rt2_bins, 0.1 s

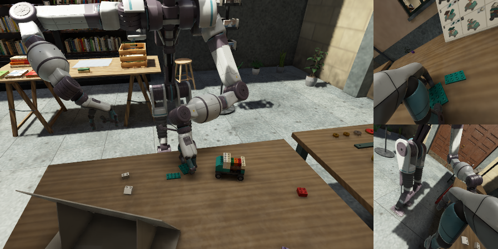R 276 -412 145, 1 0 -100, -2 100 0, 59, tips 21 4 153, 21 112 154, 9 55 92. L 549 -56 6, 0 0 -100, -98 -19 0, 34, tips 23 -21 138, 23 -96 140, 9 -54 92. Base. Camera 1313 -267 723, -83 23 -52, 27 96 -1

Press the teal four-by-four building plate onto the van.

0 128 128 128 128 128 128 128 128 128 128 128 128 128 128 128 128 128 128 128 128 128 128 192 128 128 128 128 128 128 128 128 127 128 128 128
